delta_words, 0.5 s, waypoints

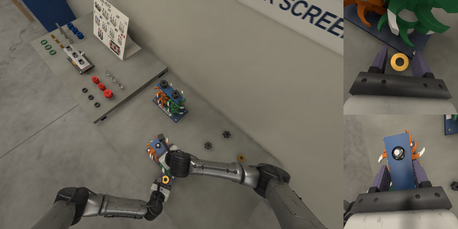R -38 712 124, -40 82 41, 72 0 70, 51. L -34 885 5, 30 61 73, 92 0 -38, 55. Base. Head 0 66. Camera 918, 0 91 41, 100 0 0

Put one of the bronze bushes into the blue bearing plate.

R down 1 tipaway 0 open 16 L right 0 tipaway 0 close 23 E500500
